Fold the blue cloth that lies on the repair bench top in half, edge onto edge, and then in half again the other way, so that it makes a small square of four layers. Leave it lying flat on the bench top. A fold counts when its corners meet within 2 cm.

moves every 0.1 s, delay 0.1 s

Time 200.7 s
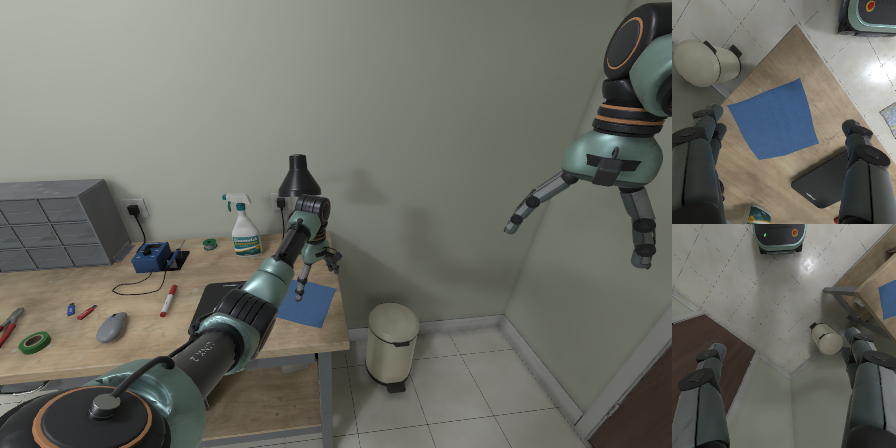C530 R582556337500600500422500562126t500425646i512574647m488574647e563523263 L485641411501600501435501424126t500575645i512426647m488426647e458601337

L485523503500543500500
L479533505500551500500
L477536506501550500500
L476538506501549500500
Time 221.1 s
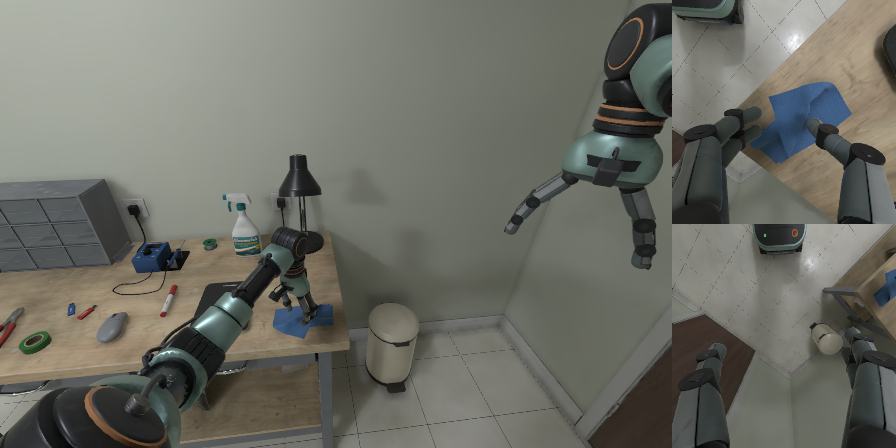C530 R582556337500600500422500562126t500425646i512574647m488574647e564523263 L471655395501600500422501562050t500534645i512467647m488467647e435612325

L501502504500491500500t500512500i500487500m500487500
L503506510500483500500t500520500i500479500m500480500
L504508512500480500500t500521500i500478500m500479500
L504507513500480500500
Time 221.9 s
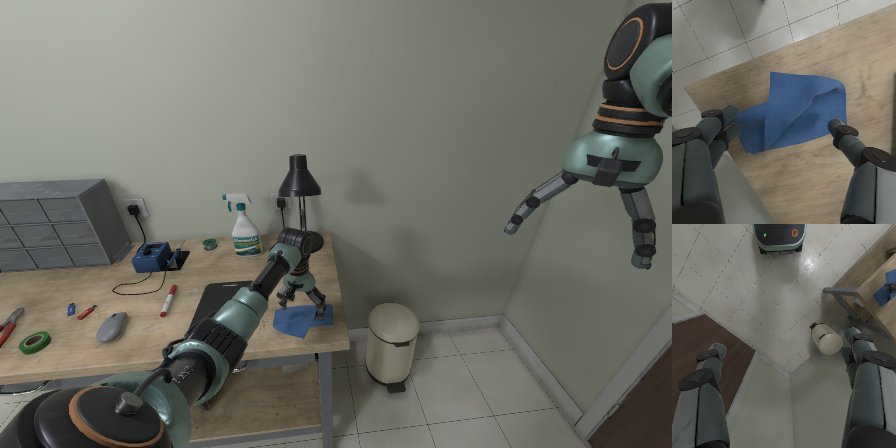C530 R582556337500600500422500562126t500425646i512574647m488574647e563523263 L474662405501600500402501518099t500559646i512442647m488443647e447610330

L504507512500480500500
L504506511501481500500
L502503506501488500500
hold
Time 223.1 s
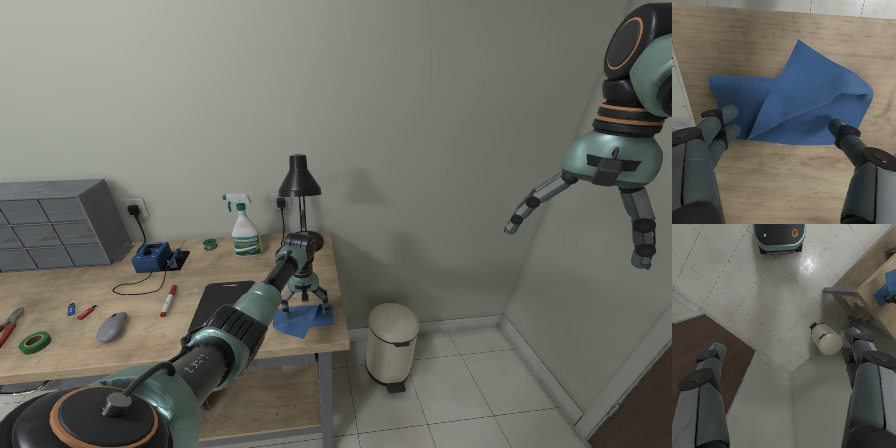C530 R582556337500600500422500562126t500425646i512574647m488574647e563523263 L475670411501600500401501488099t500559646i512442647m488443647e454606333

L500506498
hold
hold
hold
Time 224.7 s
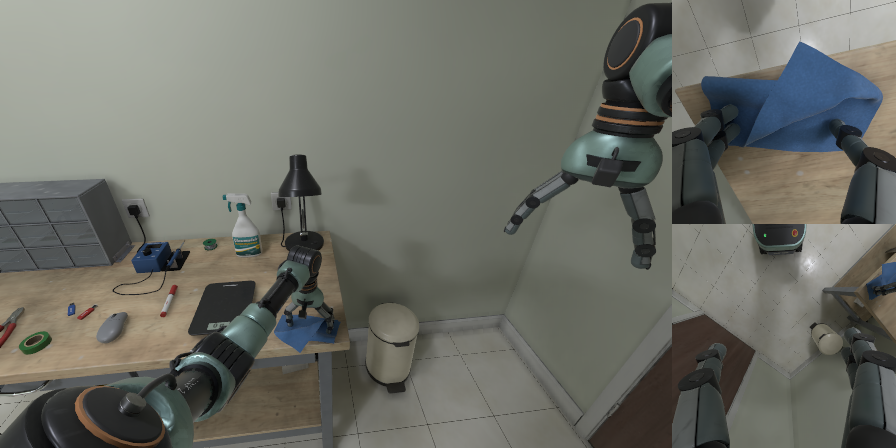C530 R582556337500600500422500562126t500425646i512574647m488574647e563523263 L479671399501600500401501514100t500559645i512442647m488442647e447616325

L500483499
L500486499
hold
hold
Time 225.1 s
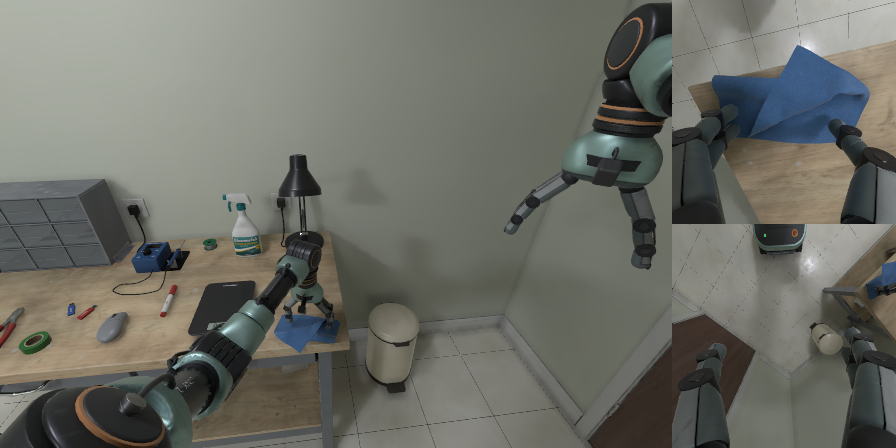C530 R582556337500600500422500562126t500425646i512574647m488574647e563523263 L479667399501600500401501514100t500559646i512442647m488442647e446615326

hold
hold
hold
L501499498
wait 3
L497497497500512500500t500492500i500508500m500508500
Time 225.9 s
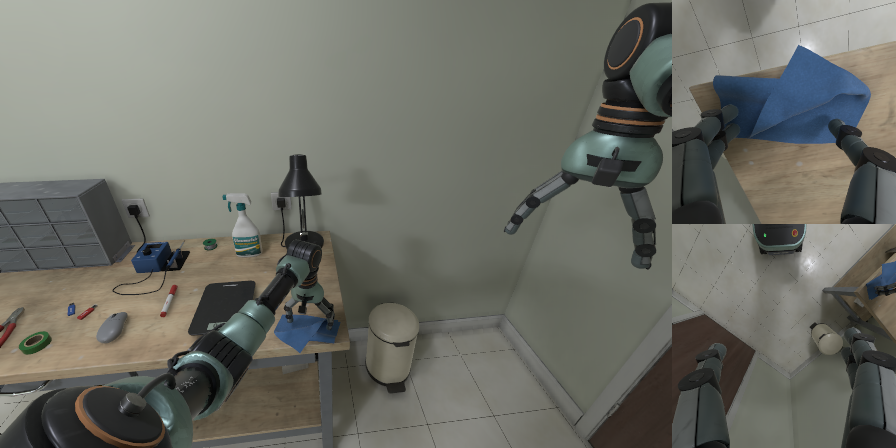C530 R582556337500600500422500562126t500425646i512574647m488574647e563523263 L479667399501600500401501514100t500559646i512442647m488442647e447615326

L495496495500525500500t500488500i500512500m500511500
L493496493500533500500i500512500m500511500
L492496492501539500500t500493500i500512500m500512500
L492495493501541500500t500496500i500512500m500512500
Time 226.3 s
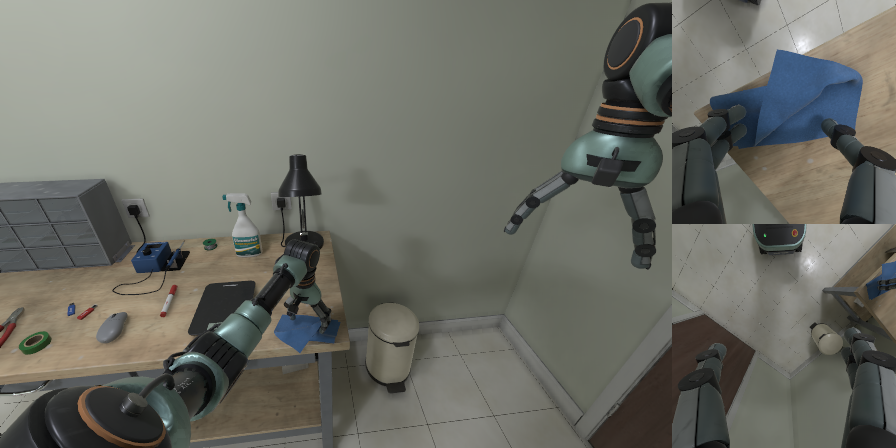C530 R582556337500600500422500562126t500425646i512574647m488574647e563523263 L477666397501600500414501551078t500548646i512453647m488452647e442616325

L492495492500541501500t500496500i500512500m500512500
L492495492500541501500t500494500i500512500m500512500
L493496493501539500500t500492500i500512500m500512500
L494496494501532500500t500489500i500512500m500512500
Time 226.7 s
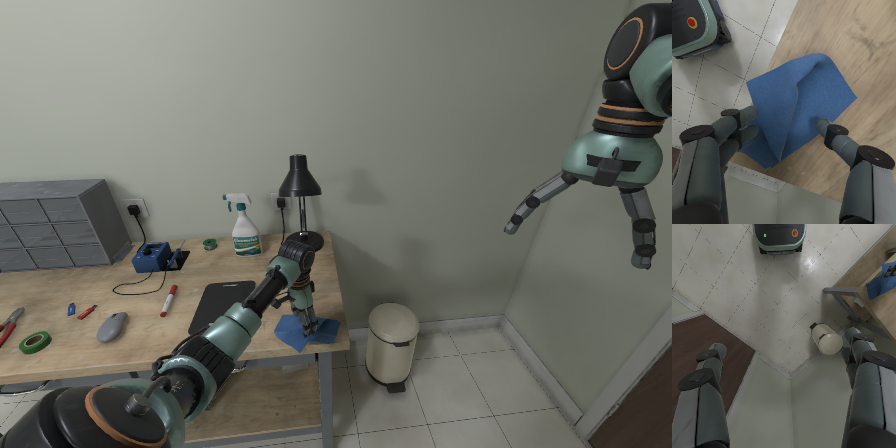C530 R582556337500600500422500562126t500425646i512574647m488574647e563523263 L473665394500600500460500592059t500543646i512467647m488466647e437616323

L495497495500523500500t500488500i500505500m500511500
L498498497500513500500t500488500i500505500m500506500
Lt500488500i500504500m500504500
Lt500497499i500505499m500504499
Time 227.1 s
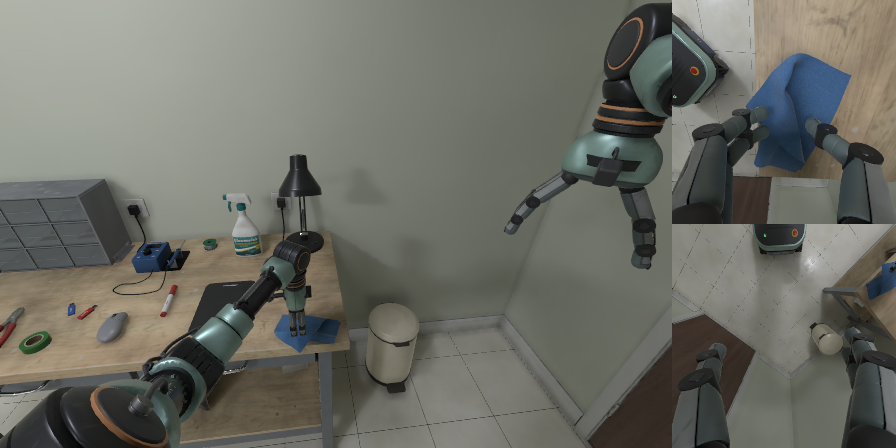C530 R582556337500600500422500562126t500425646i512574647m488574647e564523263 L472664393500600500489500599033t500528646i512477647m488477647e436616323

L500498498t500490497i500511497m500510497
Lt500497499i500502499m500502499
L499498497502500500500t500493499i500502499m500503499
L500498490510500501500t500499501i500498501m500498501
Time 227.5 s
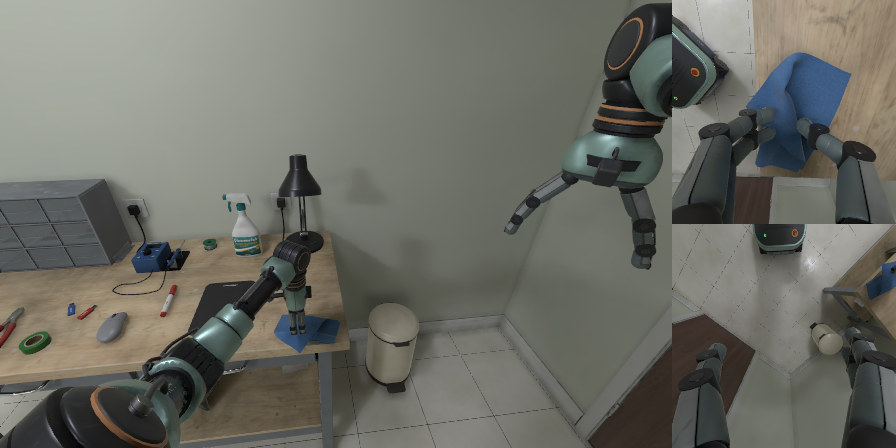C530 R582556337500600500422500562126t500425646i512574647m488574647e564523263 L472664393500600500489500599021t500521644i512483645m488483645e435616322

L502498481518499502500t500502501i500496501m500495501
L502498475523499503500t500506501i500494501m500493501
L503499472527500503500t500505501i500494501m500494501
L503501473529500503500
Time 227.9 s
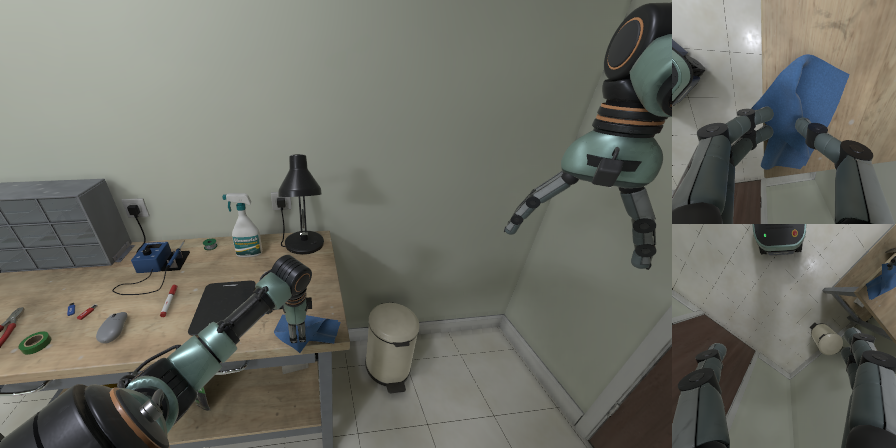C530 R582556337500600500422500562126t500425646i512574647m488574647e564523263 L472664386497596528489471595028t500523645i512478646m488478646e420621308

L503505475529500503500
L503511479528500503500
L502515484527500503500
L500519488527500503500
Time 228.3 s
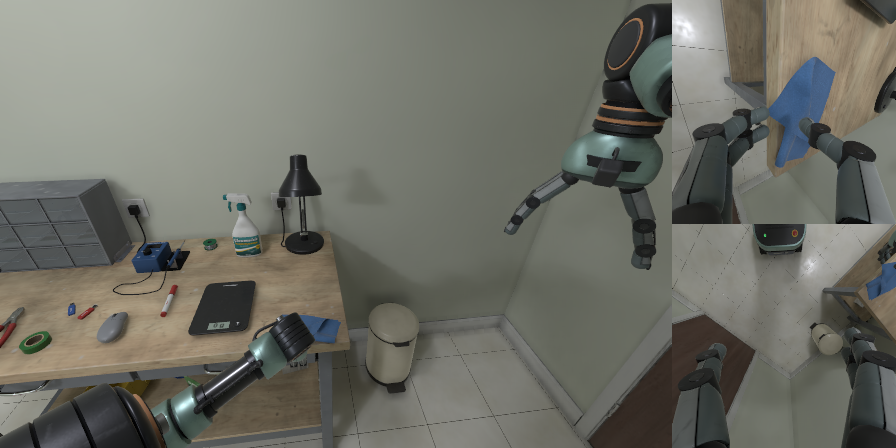C529 R582556337500600500422500562126t500425646i512574647m488574647e564523264 L474667377493575566491434575032t500525646i512476647m488476647e419631283

L499521490526499504500
L500521492523499504500
L501516500514501502500
L499510510506501501500
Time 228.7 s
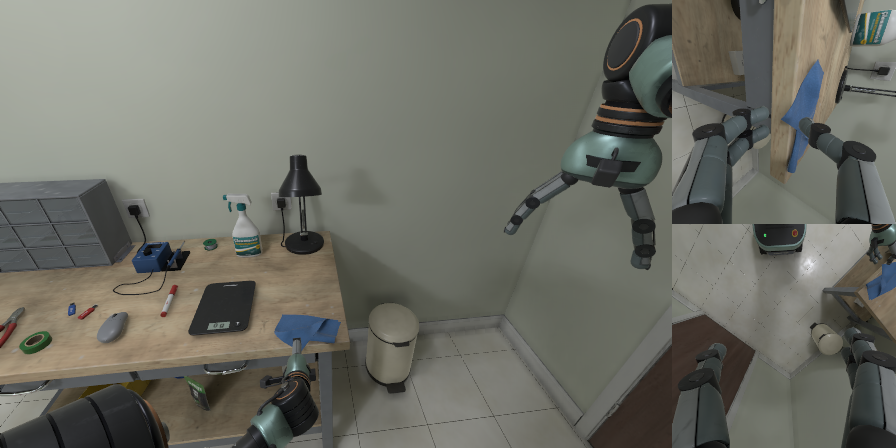C529 R582556337500600500422500562126t500425646i512574647m488574647e564523264 L474676375490548587494412548032t500525646i512476647m488476647e428636264

L498503516
L498500514
L499499509
L499500504
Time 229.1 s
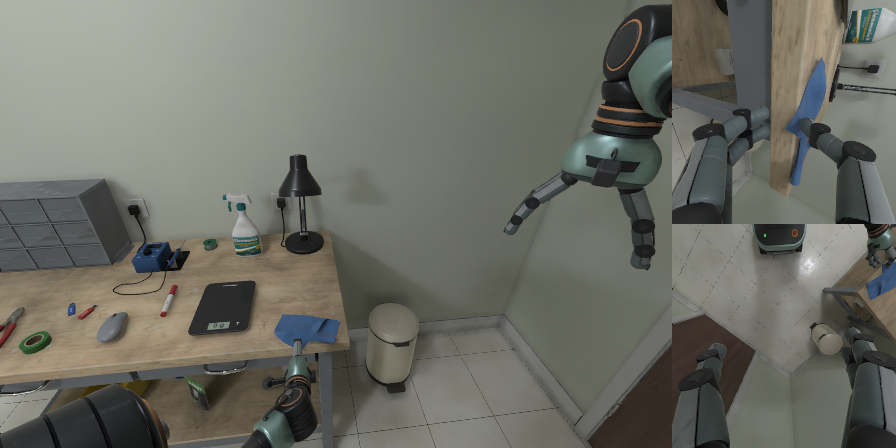C529 R582556337500600500422500562126t500425646i512574647m488574647e564523264 L473678380490545589494411545032t500525646i512476647m488476647e429636269

L499501501
L500501500
hold
L500500499
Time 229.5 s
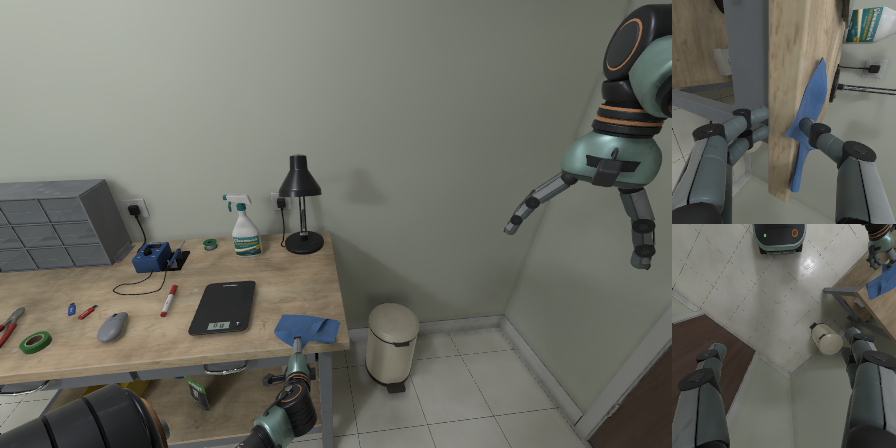C529 R582556337500600500422500562126t500425646i512574647m488574647e564523264 L473679382490545589494411545033t500526646i512476647m488476647e429636270

hold
hold
L500499499499500500500t500494500i500505500m500505500
L500498500498500500500
L500497500497500500500t500497500i500505500m500505500
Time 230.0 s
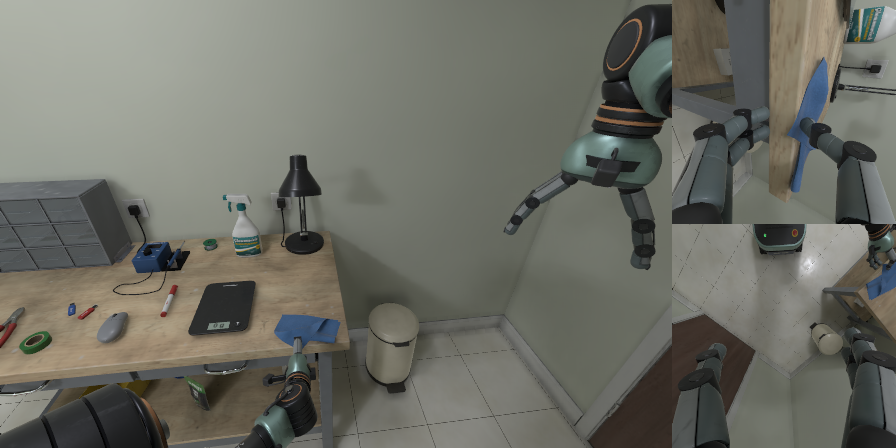C529 R582556337500600500422500562126t500425646i512574647m488574647e564523264 L473678382490546588494411546029t500525646i512479647m488479647e428636270

L500497500495500499500t500500499i500505500m500505500
L500497500495500499500i500505500m500505500
L500496500495500499500i500505500m500505500
L500495500495500500500i500505500m500505500
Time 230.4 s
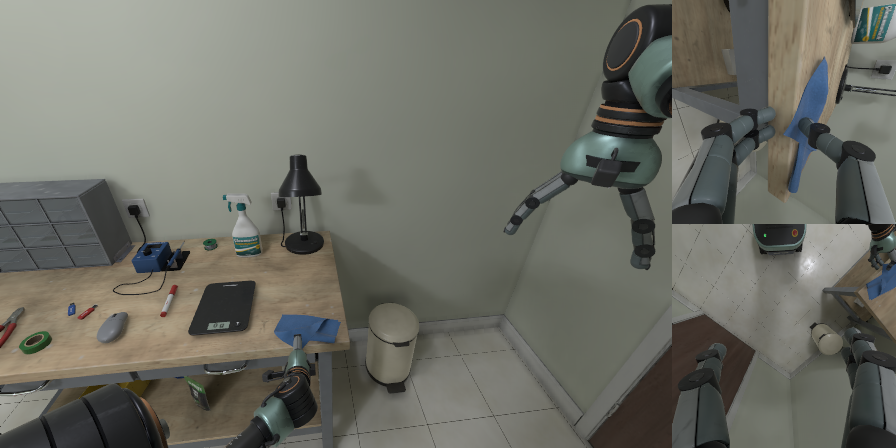C529 R582556337500600500422500562126t500425646i512574647m488574647e564524264 L473678382490553584493415552023t500525645i512484647m488484647e427635273

L500495500494500500500i500505500m500505500
L500495500491500499500i500505500m500505500
L500494500489500498500i500505500m500501500
L500494500487500498500i500505500
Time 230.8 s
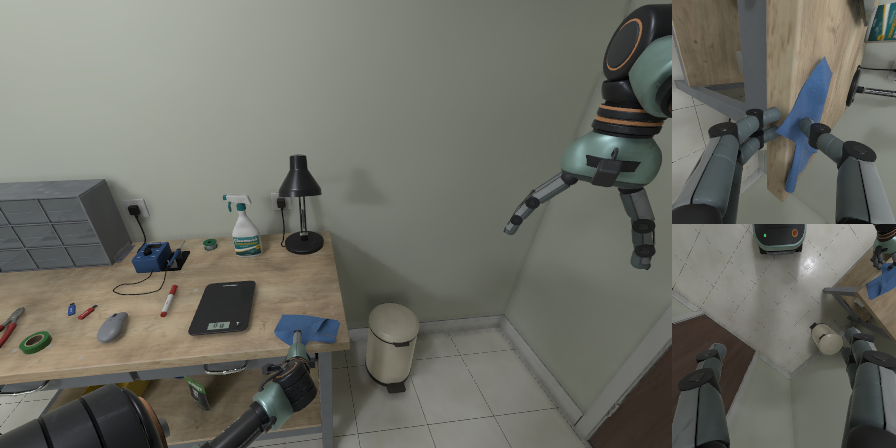C529 R582556337500600500422500562126t500425646i512574647m488574647e564523264 L473676382491563577492423563019t500525645i512489647m488489647e424634279

L500494501485500498500t500499500i500501499m500502499
L500493501481500498500t500496499i500503498m500505498
L500492502478500498500t500494499i500503498m500506498
L500493502476501497500
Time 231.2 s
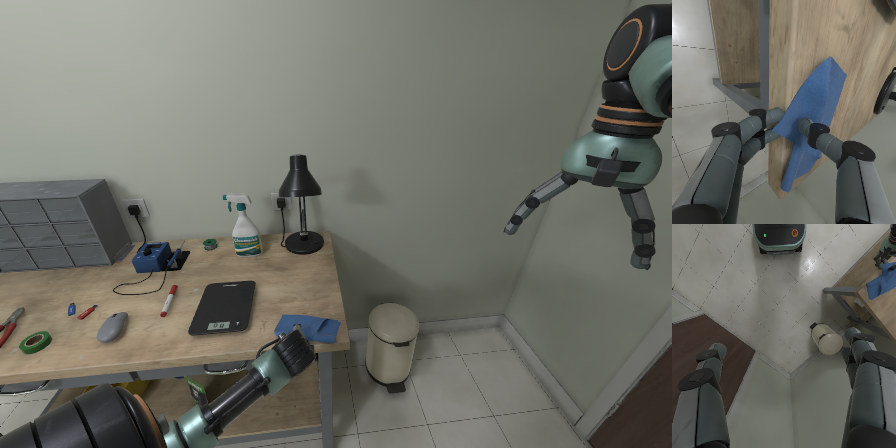C529 R582556337500600500422500562126t500425646i512574647m488574647e564523264 L473674383493582557490443581012t500522645i512493645m488492645e421629292

L499494502475501497500t500496499i500503499m500503499
L499493503475500497500i500502500
L500493504475500497500i500502500m500502500
L500494504475500497500m500502500
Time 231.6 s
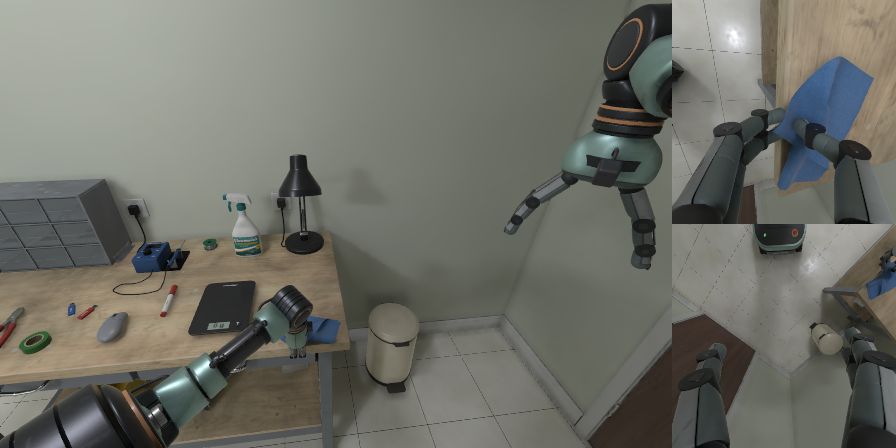C529 R582556337500600500422500562126t500425646i512574647m488574647e564523264 L472673383498597523489477597006t500518644i512495645m488495645e424622308

L500495504476500497500t500498500i500502500m500502500
L501496502485500498500t500497500i500502500m500503500
L501498499t500497499i500503499m500503499
Lt500497499i500503499m500503499
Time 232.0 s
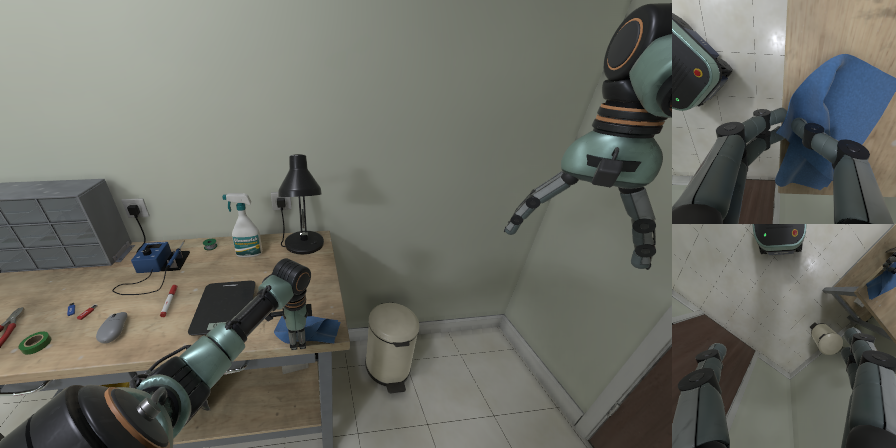C530 R582556337500600500422500562126t500425646i512574647m488574647e563523263 L473672384501600500489500599002t500516644i512497645m488497645e431620316

Lt500497499i500503499m500503499
Lt500498500
L500499500
Lt500498500i500502500
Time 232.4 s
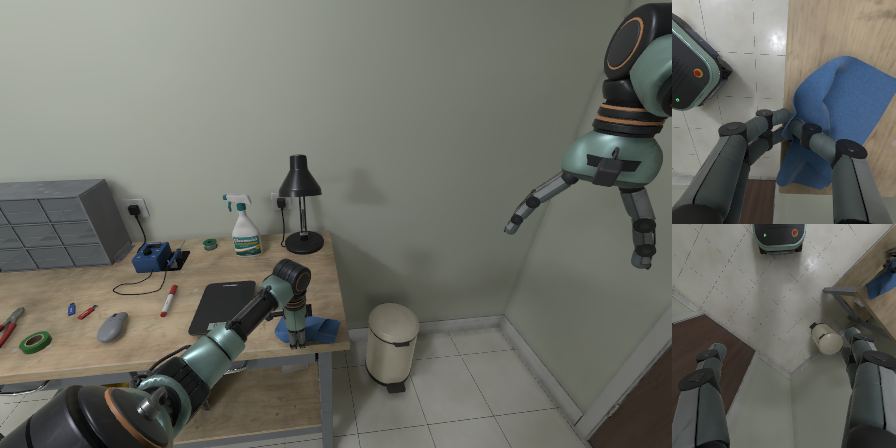C529 R582556337500600500422500562126t500425646i512574647m488574647e564523263 L473672384500600500488500599000t500514643i512499644m488499644e431620316

Lm500502500
hold
Lt500498500
L500498499499499500500i500502499m500503499
L499497502492497499500t500497499i500503499
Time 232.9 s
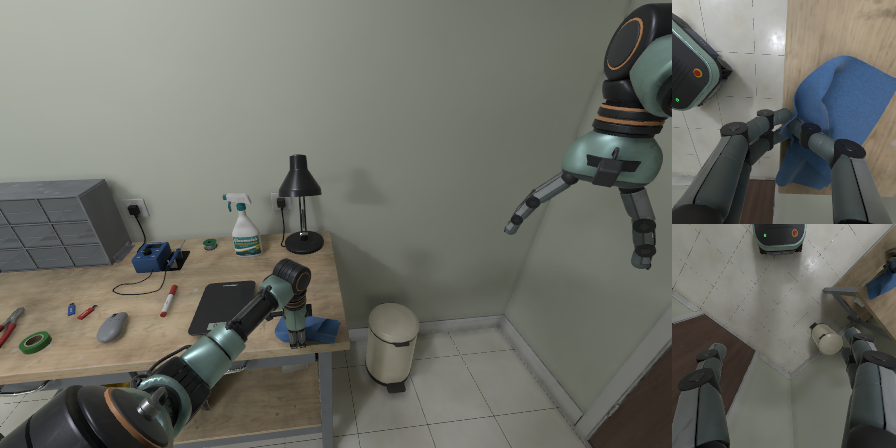C529 R582556337500600500422500562126t500425646i512574647m488574647e564523263 L473671384500600500488500599000t500513644i512499645m488500645e431620316

L498494504486493498500
L497491506484488497500
L496490508486485496500
L494488510491483497500
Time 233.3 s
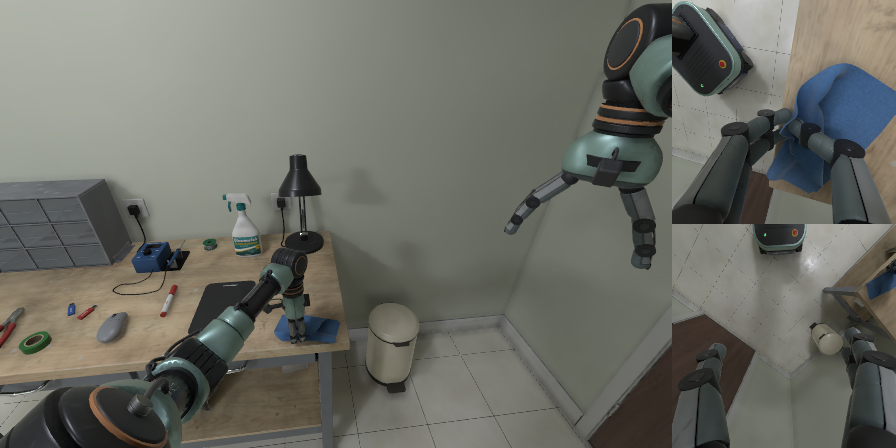C530 R582556337500600500422500562126t500425646i512574647m488574647e563523263 L471669387507597478473523593000t500513644i512500645m488500645e438614325

L492486511495480498500
L491486512498479499500
L490488514500480500500
L490493515502481501500
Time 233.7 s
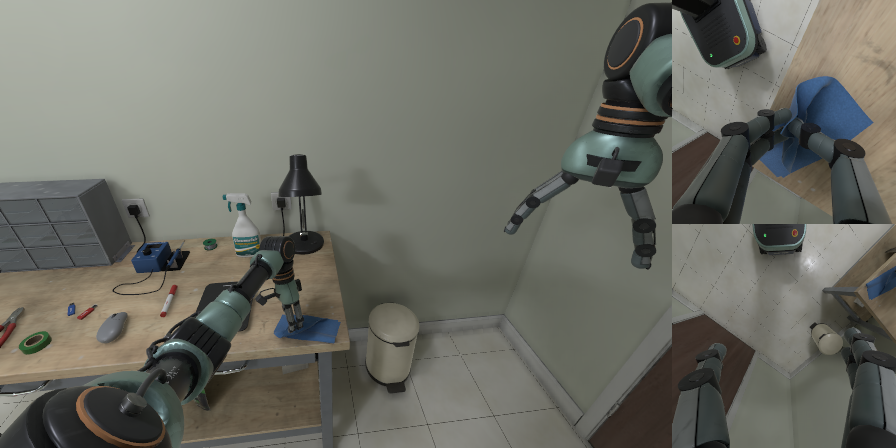C530 R582556337500600500422500562126t500425646i512574647m488574647e564523263 L468664393516596477447528580000t500513644i512500645m488500645e437609329

L490496516503484502500
L494498509502490502500
L498499502
hold
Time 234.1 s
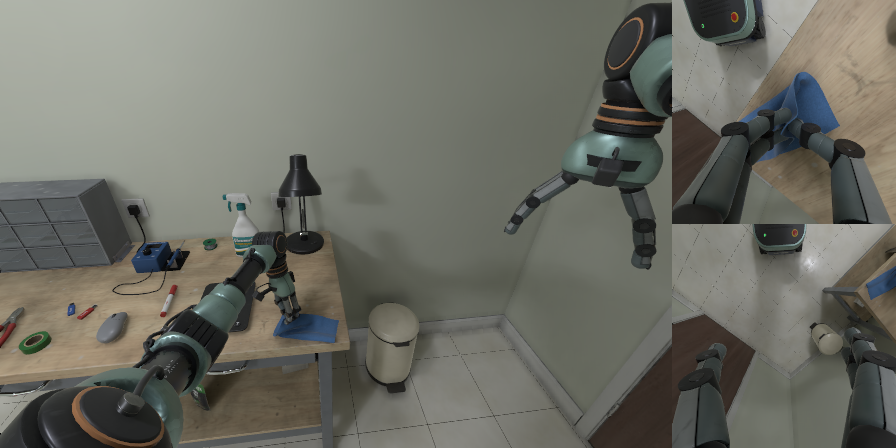C530 R582556337500600500422500562126t500425646i512574647m488574647e564523263 L465663398517597482434525571000t500513644i512500645m488500645e436607330

hold
L496500504501500501500
L493503510502500501500
L492506513503500502500
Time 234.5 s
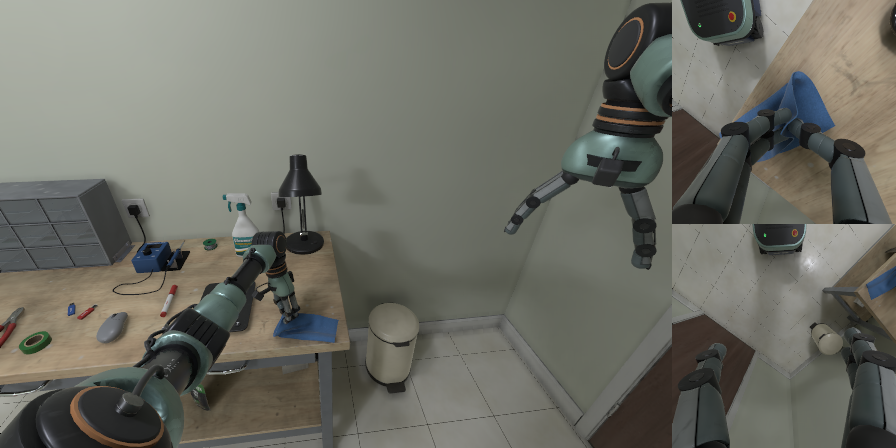C530 R582556337500600500422500562126t500425646i512574647m488574647e564523263 L464664400516597483434523571000t500513644i512500645m488500645e438606332

L491509513503500503500
L493510510504500504500
L495510507505500504500
L496507504504500503500
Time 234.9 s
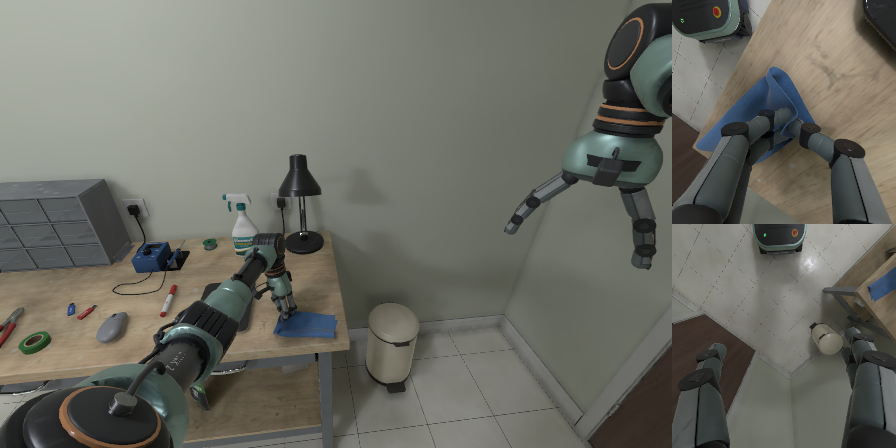C530 R582556337500600500422500562126t500425646i512574647m488574647e564523263 L460669405511599488433516572000t500513644i512500645m488500645e441604333

L498503502
hold
L500499499
hold
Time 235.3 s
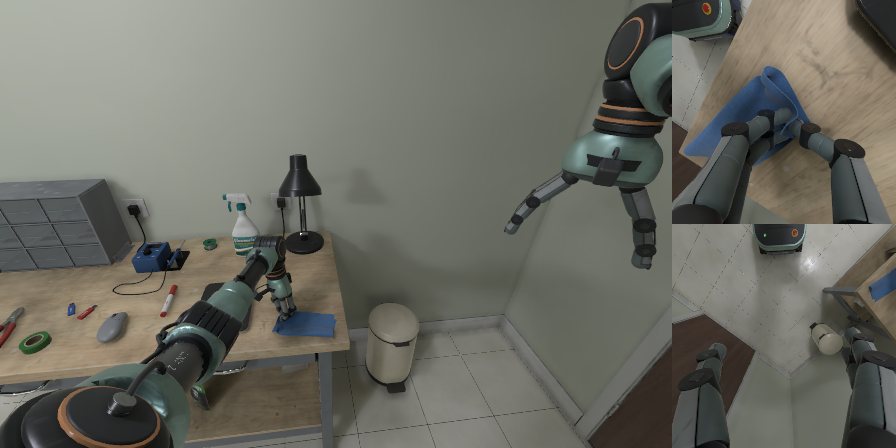C530 R582556337500600500422500562126t500425646i512574647m488574647e564523263 L460670407510599490433514573000t500513644i512500645m488500645e442604334

hold
L501498495500502500500
L502497492500504500500
L503497490500505500500
L503498490500505500500
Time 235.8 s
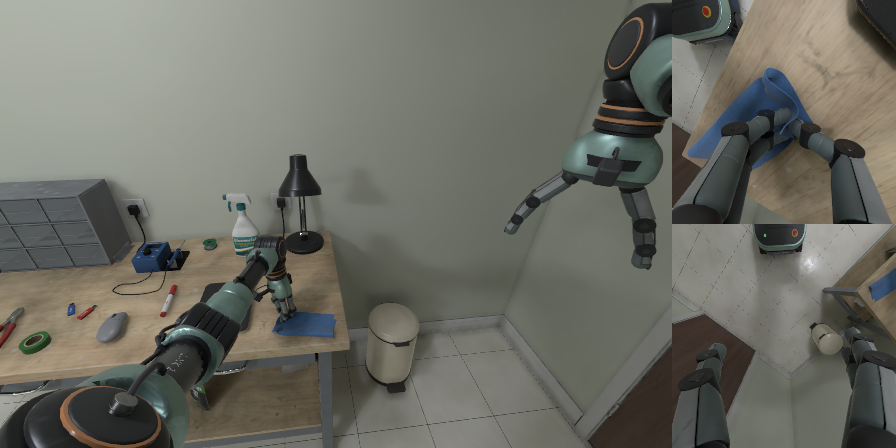C530 R582556337500600500422500562126t500425646i512574647m488574647e564523263 L460670405510599489436514575000t500513644i512500645m488500645e441606332

L503499493500503500500
L502498495500502500500
L501498496
hold
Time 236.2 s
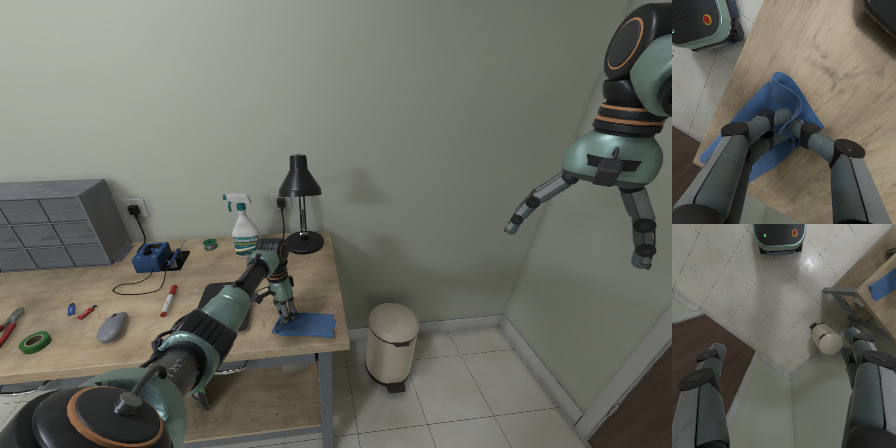C530 R582556337500600500422500562126t500425646i512574647m488574647e564523263 L461670403509599489439514578000t500513644i512500645m488500645e440607331

hold
L500499499503500503500m500502500
L500499499506500505500t500509502i500488503m500488503
L500499499506500504500t500530504i500465505m500465505
